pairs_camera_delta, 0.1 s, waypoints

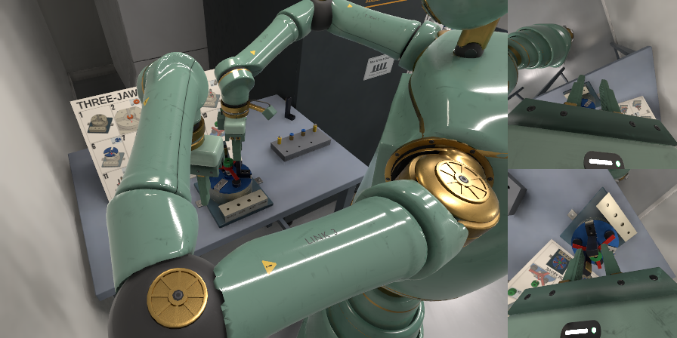R -44 -47 844, 0 75 67, -3 67 -75, 32. L -105 47 559, 1 75 66, -98 -11 14, 28. Base. Camera 685, 0 -75 -67

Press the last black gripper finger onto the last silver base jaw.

R: position x=+4 y=-40 z=-26 rotation rx=-0.1 ry=-0.1 rz=-0.4 | L: position x=+0 y=+0 z=+0 rotation rx=-0.2 ry=+0.2 rz=+0.5 | base forward=+0 left=+0 turn_left=+0.0
